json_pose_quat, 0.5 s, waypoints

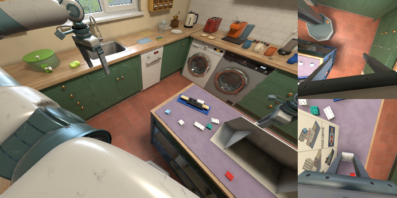R 685 -405 964, 0 0 -100, 93 -36 0, 46. L 400 543 1204, 0 0 -100, 0 100 0, 128. Base. Camera 120 40 1538, 54 32 -78, 51 -86 0
{"right": {"position": [0.685, -0.405, 0.964], "rotation": [0.000, 0.825, 0.565, -0.001], "gripper": 0.046}, "left": {"position": [0.400, 0.543, 1.204], "rotation": [0.001, 0.001, -1.000, 0.001], "gripper": 0.128}, "base": [0.000, 0.000, 0.000]}

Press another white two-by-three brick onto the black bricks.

{"right": {"position": [0.717, -0.249, 0.967], "rotation": [-0.002, 0.957, 0.290, 0.003], "gripper": 0.036}}
